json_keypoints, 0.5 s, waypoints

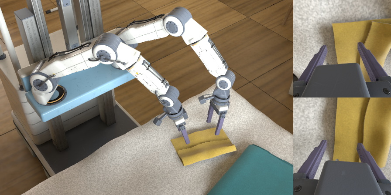R 690 196 44, 11 24 -97, 96 -29 4, 69. L 728 327 44, -1 -16 -99, 96 -29 4, 70. Camera 1542 -550 1322, -61 41 -68, 58 81 -4
{"right": {"points": [676.3, 168.2, 159.6, 647.0, 209.1, 41.9, 732.1, 183.8, 45.5]}, "left": {"points": [729.1, 346.3, 161.9, 771.3, 313.8, 45.4, 685.5, 339.5, 41.7]}}

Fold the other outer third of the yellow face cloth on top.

{"right": {"points": [679.6, 166.4, 133.7, 651.4, 207.2, 15.7, 736.1, 180.5, 19.7]}, "left": {"points": [735.6, 344.2, 136.0, 777.2, 311.1, 19.5, 691.8, 338.1, 15.8]}}
